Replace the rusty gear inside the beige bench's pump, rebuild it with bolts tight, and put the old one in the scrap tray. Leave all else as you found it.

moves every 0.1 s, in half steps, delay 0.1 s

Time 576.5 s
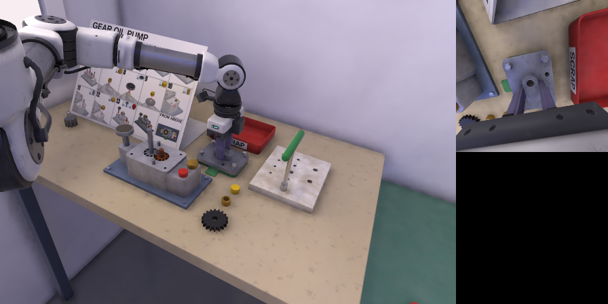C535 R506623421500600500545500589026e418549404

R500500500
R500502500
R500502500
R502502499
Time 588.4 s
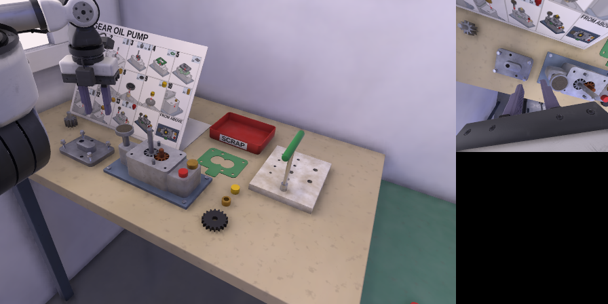C535 R430593417500600501600500495034e360544359

R565494472500604500500
R565494472500604500500
R565494472500604500500
R564494474500606500497e532510544
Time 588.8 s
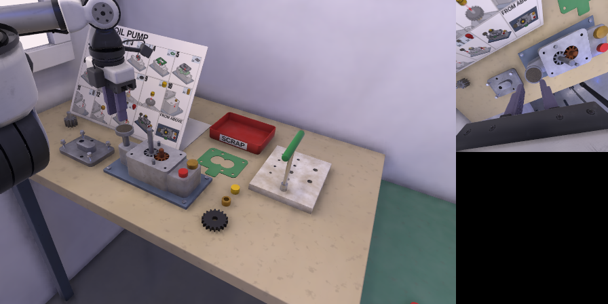C535 R443592411500600501571500429031e365544365

R564494474500606500500
R564494474498604501500
R567496472498600501500
R569502471499594498500
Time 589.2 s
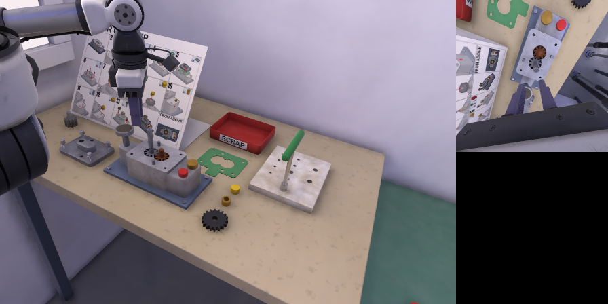C535 R457591406500600500504500400028e371545375

R564518470499578498500
R551536473500558500503
R533554484500532500500
R514562496
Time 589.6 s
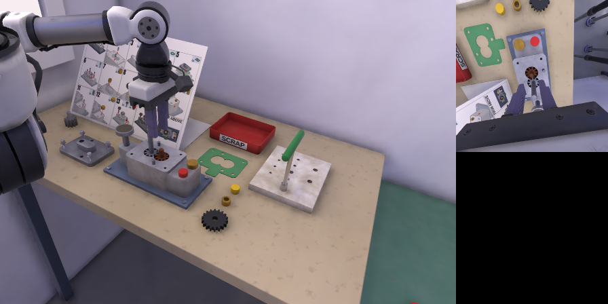C535 R469596400500600500455500410028e380547383

R504556502
R499546503500500500503
R499530503500500500495
R498518501e498518497
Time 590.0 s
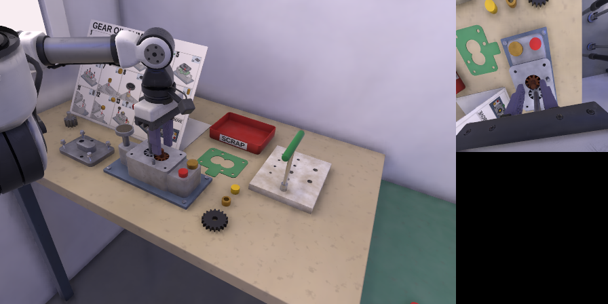C535 R470607400500600499453499411031e381553384

R500512500
R499510498
R499508498
R499506498
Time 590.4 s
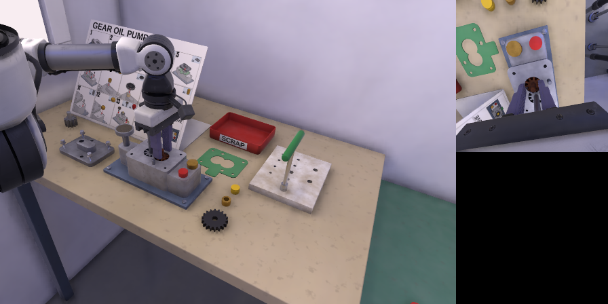C535 R469609400500600499454499411026e381556384

R500506500
hold
R501502502
hold
hold
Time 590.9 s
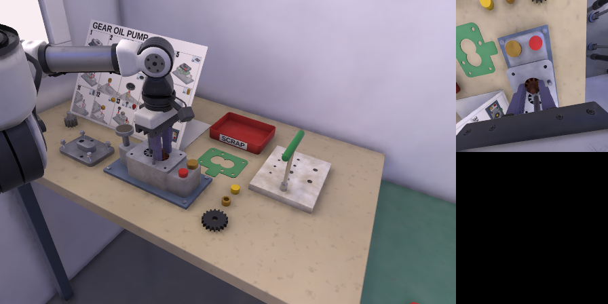C535 R469610400500600499454500411026e381556384

hold
R497500499502498499492
R494500499502498499474
hold
hold
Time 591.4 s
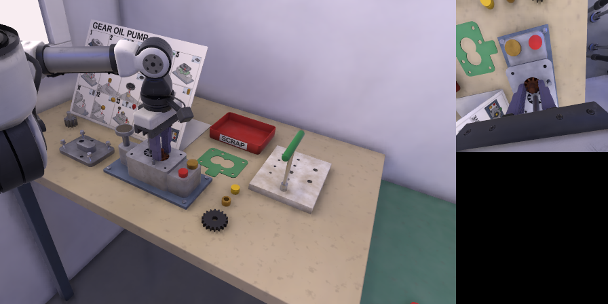C535 R469610400501600500455500411026e380556383

hold
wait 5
R500498500
R500494500
R500490500
